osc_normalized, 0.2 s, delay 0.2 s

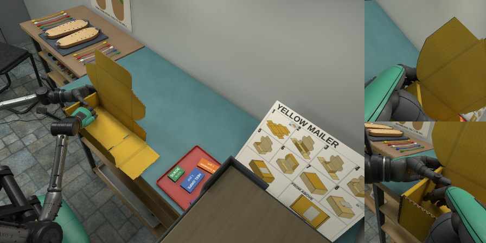R 443 73 20, -2 43 -90, 92 36 15, 96, tips 15 -8 123, 25 100 126, 4 106 125, -12 106 122, -28 104 102. L 546 93 80, 26 -97 4, -96 -26 7, 91, tips 22 7 124, 21 -99 126, 4 -98 125, -12 -99 122, -28 -99 105. Base. Camera 254 -634 826, 50 40 -76, 71 -70 10

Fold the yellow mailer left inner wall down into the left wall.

[0.000, 0.002, 0.001, 0.000, 0.000, 0.000, -0.91, 0.000, 0.000, 0.000, -0.012, -0.011, 0.006, 0.000, 0.000, 0.000, 0.000, 0.000, 0.000, 0.000, 0.000, 0.000, 0.000, 0.000, 0.000, 0.000, 0.000, 0.000, -0.87, 0.000, -0.006, 0.000, 0.000, 0.000, 0.000, 0.000, 0.000, 0.000, 0.000, 0.000, 0.000, 0.000, 0.000, 0.000, 0.000, 0.000, 0.000]
